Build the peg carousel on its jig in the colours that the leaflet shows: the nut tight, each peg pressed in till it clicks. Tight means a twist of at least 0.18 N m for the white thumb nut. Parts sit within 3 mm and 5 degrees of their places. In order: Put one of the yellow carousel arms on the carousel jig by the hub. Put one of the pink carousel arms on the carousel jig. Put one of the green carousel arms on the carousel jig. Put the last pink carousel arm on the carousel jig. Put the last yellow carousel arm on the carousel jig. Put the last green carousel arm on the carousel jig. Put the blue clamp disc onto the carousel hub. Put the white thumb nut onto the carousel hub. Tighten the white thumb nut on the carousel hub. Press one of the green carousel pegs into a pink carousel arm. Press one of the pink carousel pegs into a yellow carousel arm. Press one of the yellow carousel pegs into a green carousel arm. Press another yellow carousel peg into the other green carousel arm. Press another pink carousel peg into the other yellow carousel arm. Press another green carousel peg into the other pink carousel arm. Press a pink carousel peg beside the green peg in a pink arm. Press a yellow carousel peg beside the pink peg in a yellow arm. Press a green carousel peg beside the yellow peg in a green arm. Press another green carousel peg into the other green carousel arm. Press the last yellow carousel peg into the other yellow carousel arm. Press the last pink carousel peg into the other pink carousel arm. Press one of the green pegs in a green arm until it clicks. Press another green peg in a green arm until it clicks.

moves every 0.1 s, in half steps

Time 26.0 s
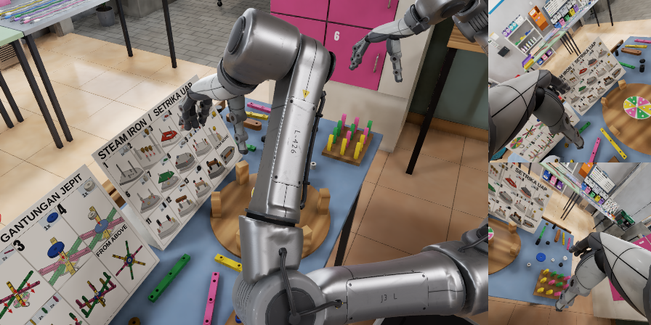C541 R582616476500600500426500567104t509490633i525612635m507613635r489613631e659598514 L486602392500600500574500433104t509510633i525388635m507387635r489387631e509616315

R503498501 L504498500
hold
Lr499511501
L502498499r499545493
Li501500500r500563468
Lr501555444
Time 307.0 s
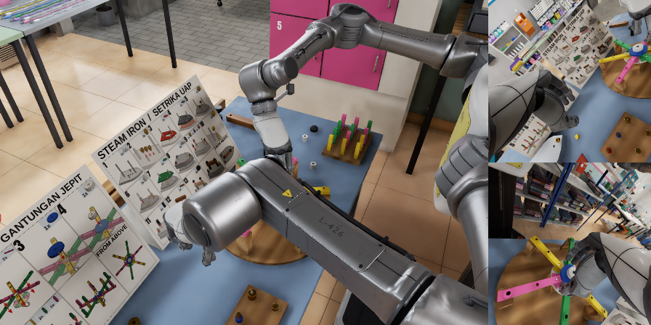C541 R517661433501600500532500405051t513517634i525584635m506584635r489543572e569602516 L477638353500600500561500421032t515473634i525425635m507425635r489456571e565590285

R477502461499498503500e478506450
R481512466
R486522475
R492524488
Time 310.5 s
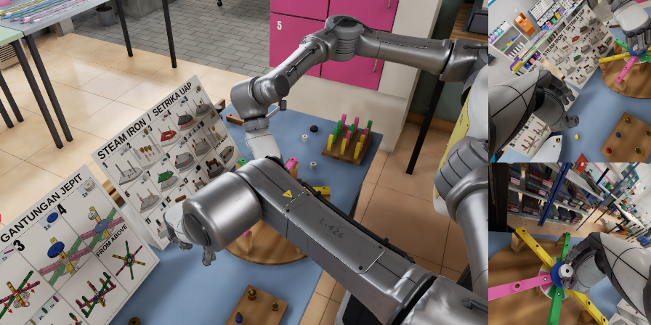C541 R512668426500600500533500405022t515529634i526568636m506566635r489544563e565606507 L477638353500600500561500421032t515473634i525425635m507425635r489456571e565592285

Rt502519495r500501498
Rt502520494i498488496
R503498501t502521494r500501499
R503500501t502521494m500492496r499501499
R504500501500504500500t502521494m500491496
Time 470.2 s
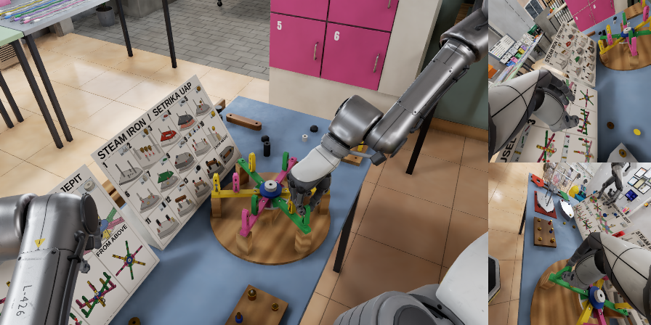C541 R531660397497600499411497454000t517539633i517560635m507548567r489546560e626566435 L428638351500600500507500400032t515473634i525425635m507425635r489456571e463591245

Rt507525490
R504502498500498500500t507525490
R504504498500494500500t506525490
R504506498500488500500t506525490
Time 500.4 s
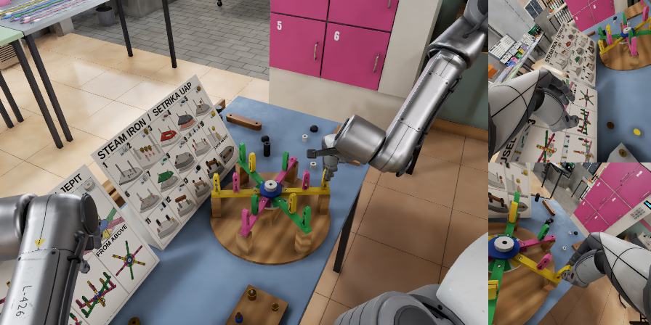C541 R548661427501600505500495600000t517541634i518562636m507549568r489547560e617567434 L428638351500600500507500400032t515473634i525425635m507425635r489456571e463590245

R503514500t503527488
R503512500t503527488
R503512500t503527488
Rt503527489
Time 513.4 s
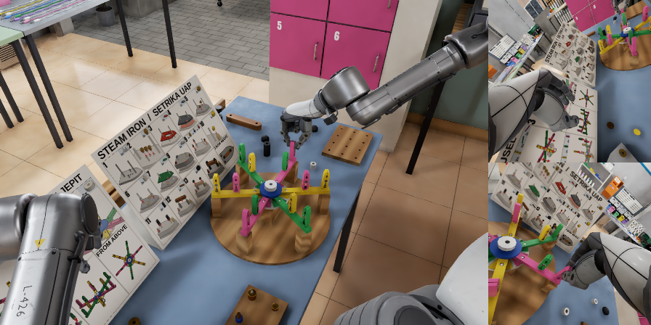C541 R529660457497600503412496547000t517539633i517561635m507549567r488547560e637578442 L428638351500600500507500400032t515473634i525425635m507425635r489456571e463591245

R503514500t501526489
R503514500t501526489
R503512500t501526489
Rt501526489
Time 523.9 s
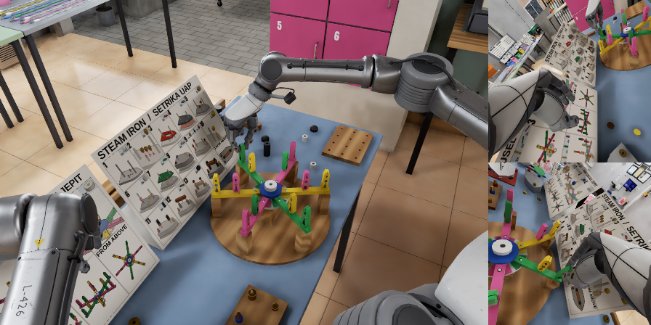C541 R494661456500600500411501455000t517540634i517563635m507549568r489546560e595603436 L427638351500600500507500400032t515473634i525425635m507425635r489456571e464591245

Rt501513496
Rt501513496
R504494498t501513496
R504492498t501513495
Rt501513495
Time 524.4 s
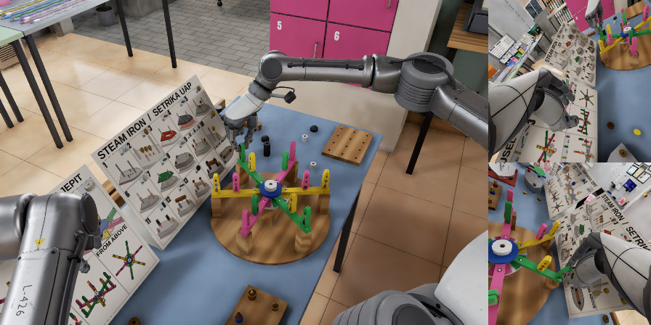C541 R494660456500600500411500455000t517540634i517563635m507549568r489547560e595603436 L427638351500600500507500400032t515473634i525425635m507425635r489456571e464591245

R504494498t501513495
Rt501512496
Rt501512496
Rt501512496
Rt501512496
Rt501512496
R504500498t501512496e491498495
Rt501512496
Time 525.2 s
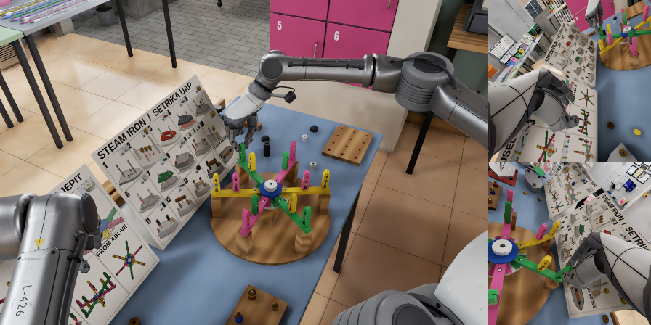C541 R494660456500600500411500455000t517540634i517563635m507549568r489547560e596602436 L427638351500600500507500400032t515473634i525425635m507425635r489456571e464590245

R504500498t501512496
Rt501512496
Rt501512496
Rt501512496
Rt501512496
Rt501512496
Rt500506498i501493498
Rt500499500i500499500
Ri500501500
hold
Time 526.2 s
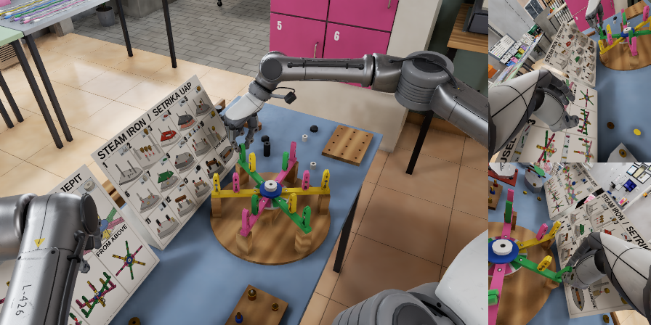C541 R494661456500600500411500455002t516538634i517564635m507549568r489547560e596602436 L427638351500600500507500400032t515473634i525425635m507425635r489456571e464590245

Rt500500499i500501500
Rt500499500i500501500
Rt499495500i499505500m500500501
Rt499494500i499505500m500501504r500498505
Rm500498507r500497507
Ri500501500m500496506r500497507
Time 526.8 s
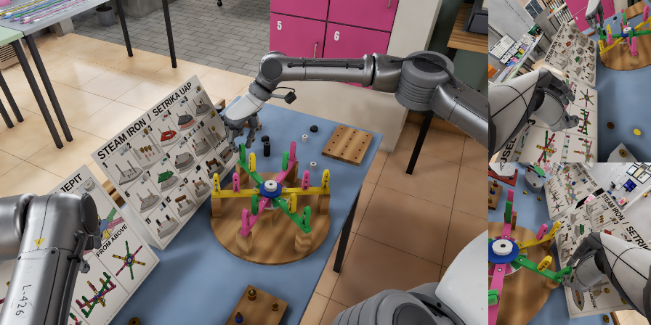C541 R494661456500600500411500455011t516532634i516570635m507549572r489545565e595602436 L428638351500600500507500400032t515473634i525425635m507425635r489456571e464590245

Rm500499506r500499506
Rm500500505
Rr500500503
hold
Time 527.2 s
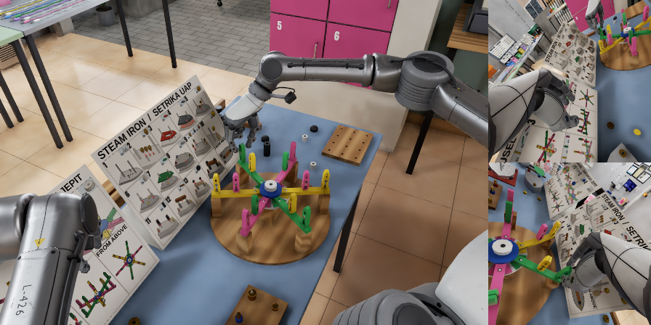C541 R494661456500600500411500455010t515531634i517570635m507547579r489543571e595602436 L428638351500600500507500400032t515473634i525425635m507425635r489456571e464590245

Rm499500502
hold
R503494500
R501490498
R503484497
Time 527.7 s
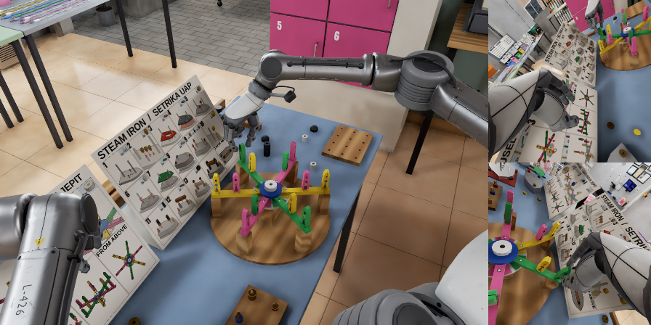C541 R494660456500600500411500455010t515531634i517570635m506546580r489543571e595602436 L427638351500600500507500400032t515473634i525425635m507425635r489456571e464590245

R504478498
R504474498
R504466498
R505454497
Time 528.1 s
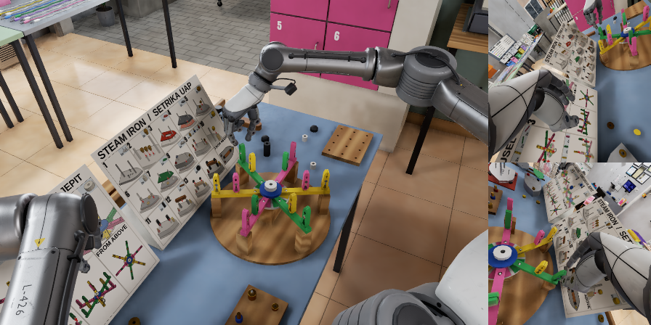C541 R494653456500600500411500455010t515531634i517570635m506546580r489543571e596599436 L427638351500600500507500400032t515473634i525425635m507425635r489456571e464590245

R511450486
R522454469e526464506
R533466452e542460511
R543482437500496500500e553468514
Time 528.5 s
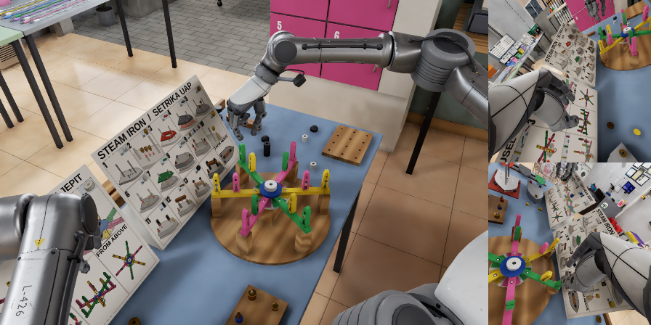C541 R499645448500600501411501455010t515531634i517570635m506546580r489543571e603591438 L428638351500600500507500400032t515473634i525425635m507425635r489456571e464591245

R549494429499494502500e551474516
R549498427497492500500e550476512
R549498427498490499500e542480508
R548498428498490499500e536482506
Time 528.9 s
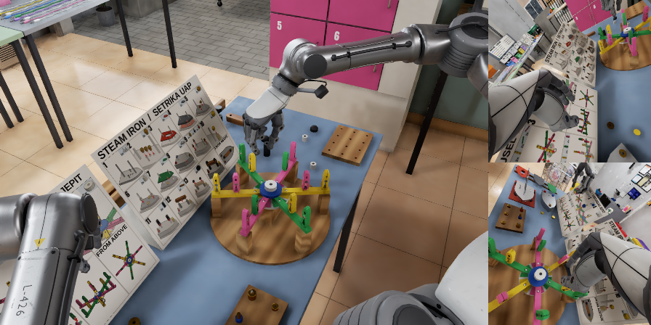C541 R508645434500600501413500450010t515531634i517570635m506546580r489543571e615584440 L428638351500600500507500400032t515473634i525425635m507425635r489456571e464591245

R548498428497490500500e533482504
R546498427497490500500
R546498427498490499500
R545498428498490499500e522480498
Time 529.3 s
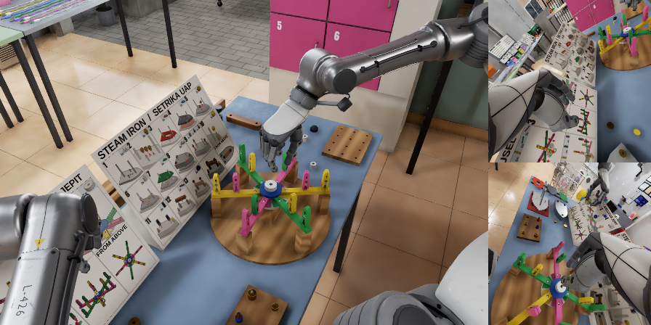C541 R519644417500600501418500443010t515531634i517570635m506546580r489543571e623579441 L428638351500600500507500400032t515473634i525425635m507425635r489456571e463591245

R545500428e521474494
R546500427500496500500e519474492
R544504430500496500500e516476493
R539512439e510480490
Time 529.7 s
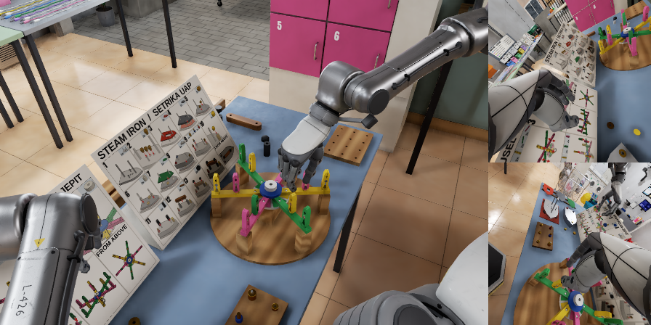C541 R528645401500600501419500441010t515531634i517570635m506546580r489543571e629572439 L428638351500600500507500400032t515473634i525425635m507425635r489456571e463590245

R532522457e504490495
R519530477e497502500
R510530490e490508502
R505524497e492510504
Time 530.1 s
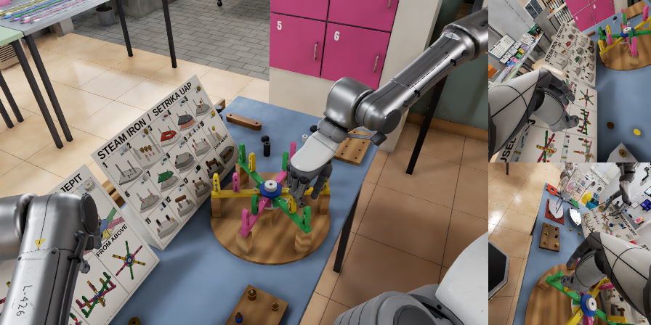C541 R532652397500600501419500441010t515531634i517570635m506546580r489543571e629570438 L427638351500600500507500400032t515473634i525425635m507425635r489456571e463591245

R503518497e492510504
R504520495e489510504
R503522497e489510504
R503522500e490510502
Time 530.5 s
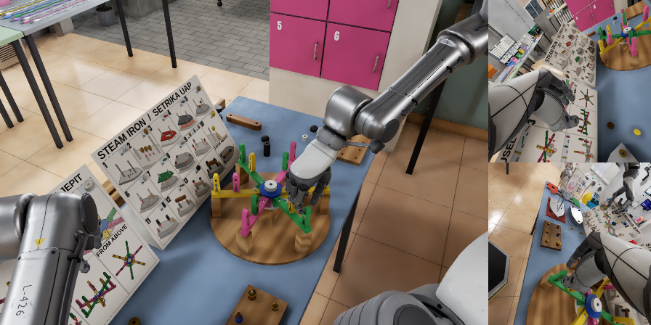C541 R532657397500600500419500441010t515531634i517570635m506546580r489543571e627572438 L428638351500600500507500400032t515473634i525425635m507425635r489456571e463590245

R503520500e490510502
R504516498e492508504
R504512498e493508502
R503508500e494508501
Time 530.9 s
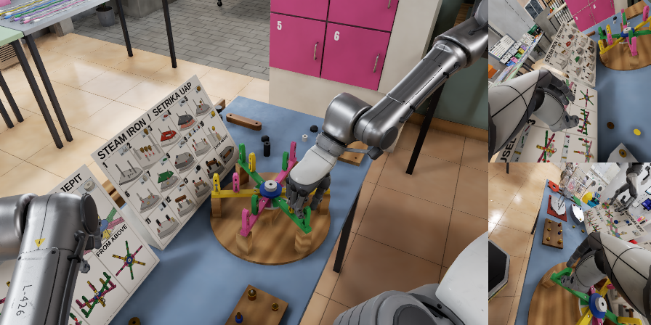C541 R532660397500600500419500441010t515531634i517570635m506546580r489543571e626573439 L428638351500600500507500400032t515473634i525425635m507425635r489456571e463590245

R503504500e496506502
R503500500e496504502
Re497502500
hold
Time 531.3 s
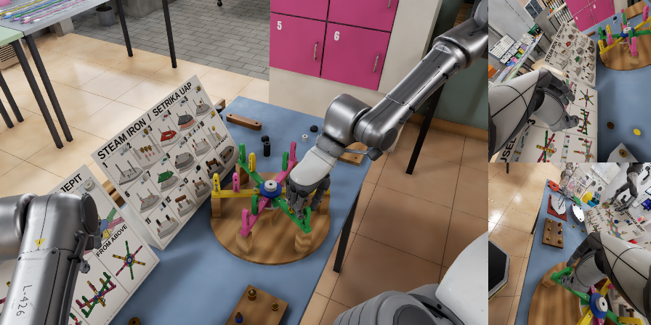C541 R532661397500600500419500441010t515531634i517570635m506546580r489543571e626573439 L428638351500600500507500400032t515473634i525425635m507425635r489456571e463591245

hold
R502498501t500502501i500497500
R500498503t500503501i500495500
Rt501504500
Rt501505500i500495500
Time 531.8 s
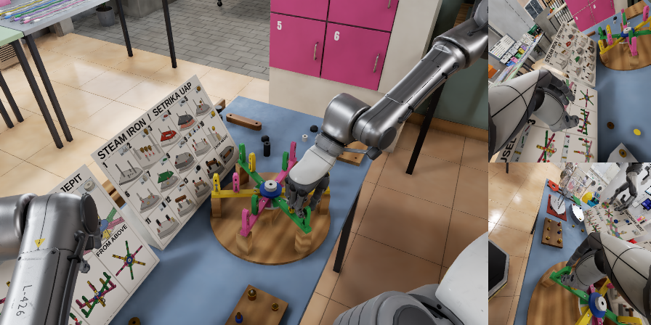C541 R531661397500600500419500441006t516534635i517566636m506547580r489543571e626574439 L428638351500600500507500400032t515473634i525425635m507425635r489456571e463591245

Rt501505500i500495500
Ri501495500
Rt500501500i500498500
Rt500506498i501494498m500500499r500500499
Rt501511496i502489496m501500497r500500497
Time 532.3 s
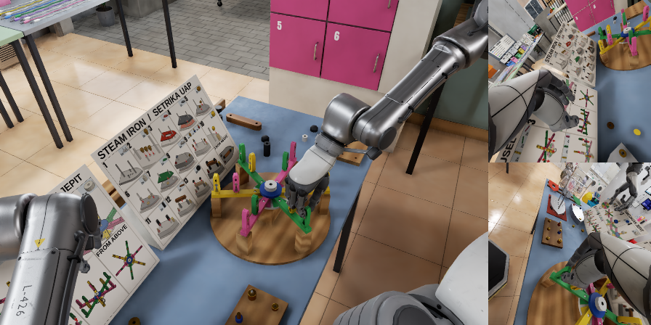C541 R531661397500600500419500441001t516537634i517562636m506547580r489543571e626573439 L428638351500600500507500400032t515473634i525425635m507425635r489456571e463591245

Rt501515495i502486494m501500496
Rt501514495r500500497
Rt501515495i502486495m500500497r500500497
Rt501514495m500500497r500500497
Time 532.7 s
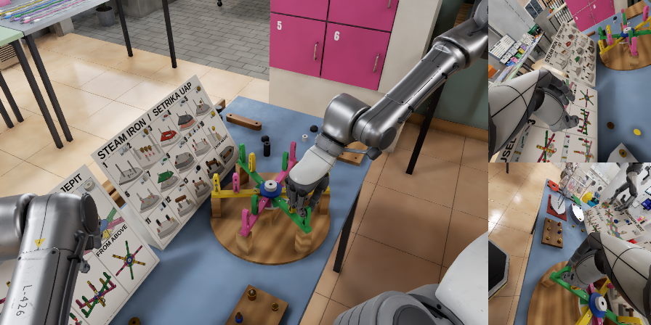C541 R532661397500600500419500441000t517538634i517561635m507547576r489543567e626574439 L428638351500600500507500400032t515473634i525425635m507425635r489456571e463591245

Rt501514495m500500497r500500497
R501498498500504500500t501514496m500500497r500501497
R501498498500510500500t501514496m500500497r500501497
R503498500500512500500t501514496m500500497r500501497
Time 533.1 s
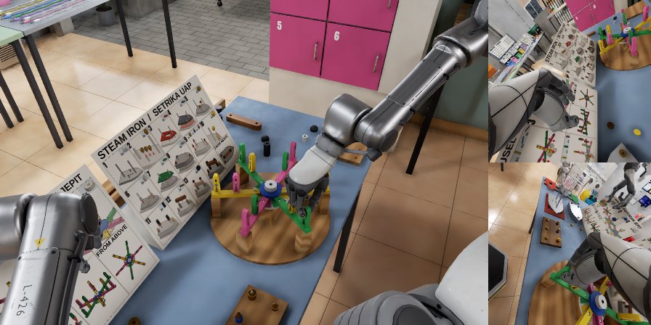C541 R531661397500600500417500445000t516538634i517561635m507547572r489544563e626572438 L428638351500600500507500400032t515473634i525425635m507425635r489456571e463591245

R503498500500512500500t501515495m500500497
Rt501515495m500500497r500501498e495488493
Rt501515495m500501497
Rt501515495r500502499
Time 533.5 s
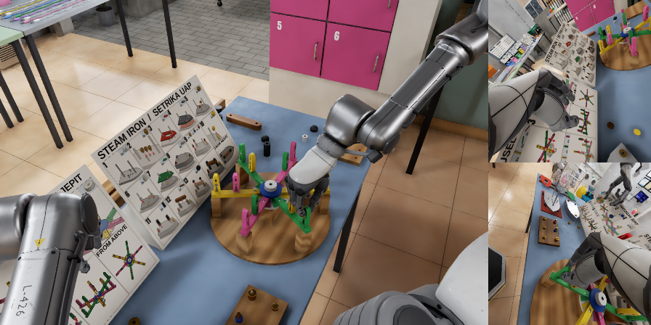C541 R531661397500600500415501448000t516538634i517561635m507548568r489546561e625569437 L427638351500600500507500400032t515473634i525425635m507425635r489456571e463591245

Rt501515495
Rt501515495m500501499
R504498498500502500500t501515495
R503496497t501515495
R501494498500502500500t501515495
